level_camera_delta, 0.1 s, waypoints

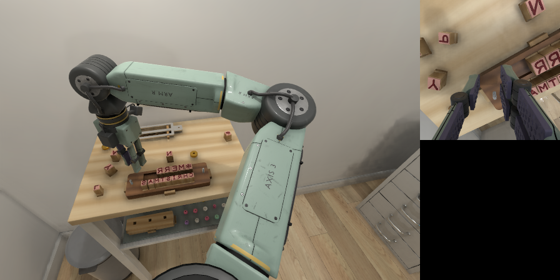R -216 405 346, 0 100 0, 94 0 -34, 27. Base. Camera 475, 0 68 73, 100 0 0

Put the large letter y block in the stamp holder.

R481501503500468501504 B500499501
